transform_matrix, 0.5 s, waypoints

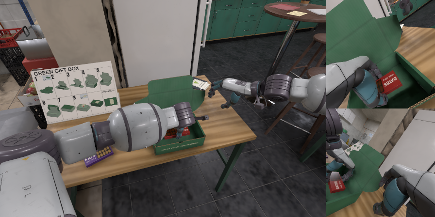R 691 -238 974, 36 22 -91, 77 47 42, 56, tips 21 19 153, 30 96 155, 6 96 154. L 668 -20 848, -1 0 -100, -100 5 1, 51, tips 21 -21 153, 30 -92 155, 6 -93 155. Base. Camera 159 186 1505, 71 -20 -68, -28 -96 -1
right matrix: -0.519 0.775 0.360 0.691 0.854 0.470 0.221 -0.238 0.002 0.423 -0.906 0.974; gripper: 0.056; thumb: 0.021 0.019 0.153; index: 0.030 0.096 0.155; middle: 0.006 0.096 0.154
left matrix: -0.052 -0.999 -0.005 0.668 -0.999 0.052 0.002 -0.020 -0.002 0.005 -1.000 0.848; gripper: 0.051; thumb: 0.021 -0.021 0.153; index: 0.030 -0.092 0.155; middle: 0.006 -0.093 0.155
base: 0.000 0.000 0.000

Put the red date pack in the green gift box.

right matrix: -0.520 0.775 0.361 0.690 0.854 0.470 0.222 -0.238 0.002 0.423 -0.906 0.975; gripper: 0.057; thumb: 0.022 0.019 0.154; index: 0.030 0.097 0.155
left matrix: -0.052 -0.999 0.000 0.667 -0.999 0.052 -0.001 -0.020 0.001 0.000 -1.000 0.802; gripper: 0.035; thumb: 0.021 -0.032 0.152; index: 0.029 -0.086 0.154; middle: 0.006 -0.089 0.154
